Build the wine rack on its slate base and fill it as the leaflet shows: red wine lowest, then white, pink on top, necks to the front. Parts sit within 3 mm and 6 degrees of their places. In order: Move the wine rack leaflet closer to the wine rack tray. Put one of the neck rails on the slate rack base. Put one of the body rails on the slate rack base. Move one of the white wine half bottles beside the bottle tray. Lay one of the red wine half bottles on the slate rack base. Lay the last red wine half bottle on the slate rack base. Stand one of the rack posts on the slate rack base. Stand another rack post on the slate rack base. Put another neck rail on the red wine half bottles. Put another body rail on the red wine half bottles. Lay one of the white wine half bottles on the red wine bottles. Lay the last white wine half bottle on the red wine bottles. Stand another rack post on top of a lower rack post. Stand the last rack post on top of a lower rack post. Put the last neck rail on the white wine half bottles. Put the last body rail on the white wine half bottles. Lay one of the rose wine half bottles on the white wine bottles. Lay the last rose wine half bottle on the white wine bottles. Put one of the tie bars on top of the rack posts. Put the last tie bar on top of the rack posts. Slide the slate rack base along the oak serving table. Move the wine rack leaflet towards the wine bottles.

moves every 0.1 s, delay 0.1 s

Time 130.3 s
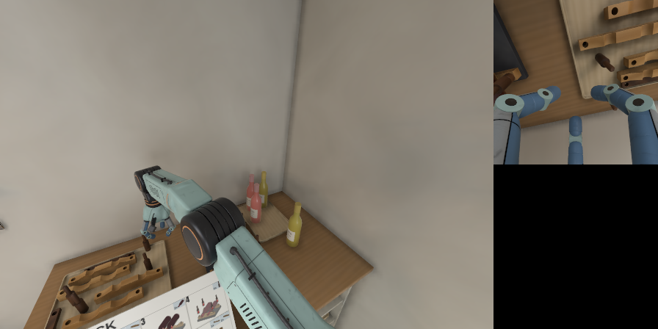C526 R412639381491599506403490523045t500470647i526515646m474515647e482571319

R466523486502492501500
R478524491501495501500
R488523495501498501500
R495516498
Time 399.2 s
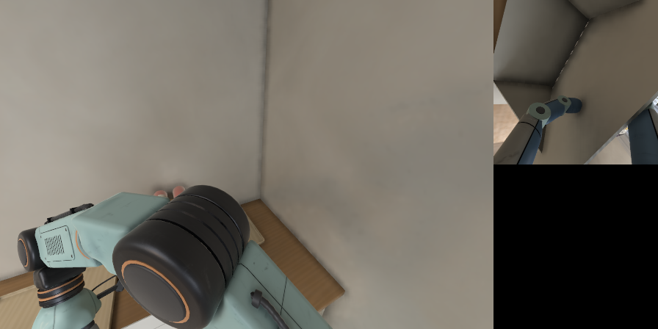C526 R422625283521587455538450422026t500500642i528513647m472513647e486540285

R539498519
R539498520
R539498520
R539499521
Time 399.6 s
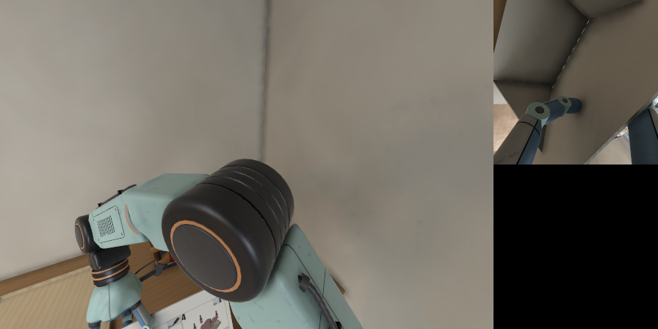C526 R442625293521587455538450422026t500501642i528513647m472513647e497533287

R538499523500499499500
R536499527
R533499529
R529499533
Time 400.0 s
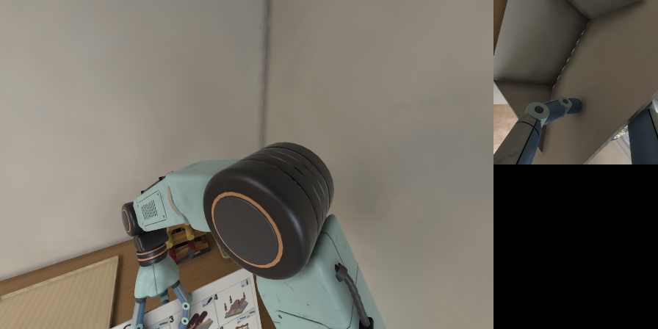C526 R456625302522587455539450423026t500501642i528513647m472513647e506528289

R524500536
R518500540
R513500541
R507500539
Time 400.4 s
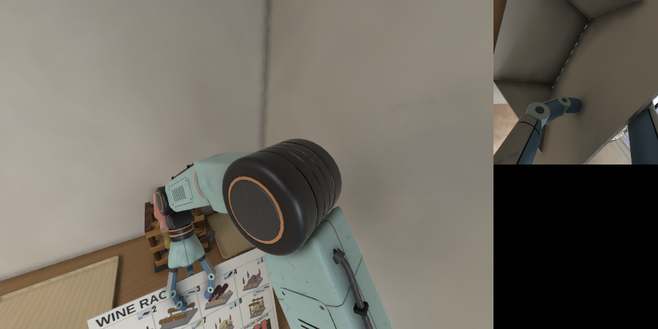C526 R468625320522586455539450423025t500500642i528513647m472513647e510529294

R502500537
R498500532
R495500527
R495500521
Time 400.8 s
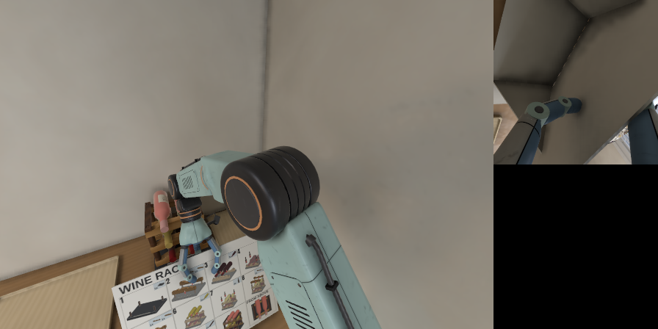C526 R468625335522586455538450423026t500500642i528513647m472513647e507534303

R495500516
R496499511
R497499508
hold
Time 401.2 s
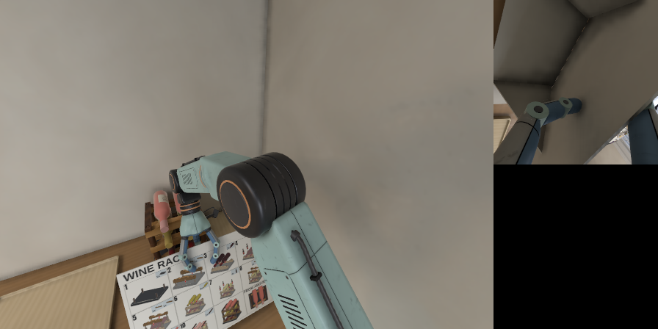C526 R466625341522587455539450423026t500500642i528513647m472513647e505539308

hold
R500499500
hold
hold
